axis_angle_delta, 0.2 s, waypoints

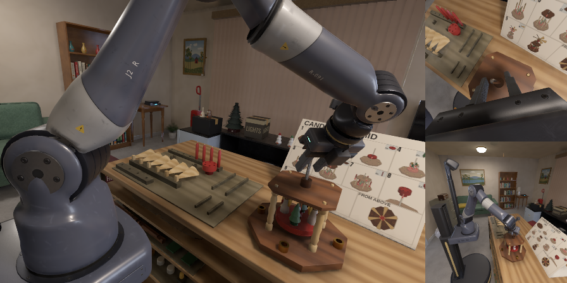R 491 -281 1088, 40 41 -82, 71 -70 0, 38. Base. Camera -52 -377 1287, 77 57 -30, 61 -79 7

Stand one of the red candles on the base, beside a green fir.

position: 2.2 2.0 1.0; rotation: -0.15 0.16 -0.98 4.6
base: 0.0 0.0 0.0
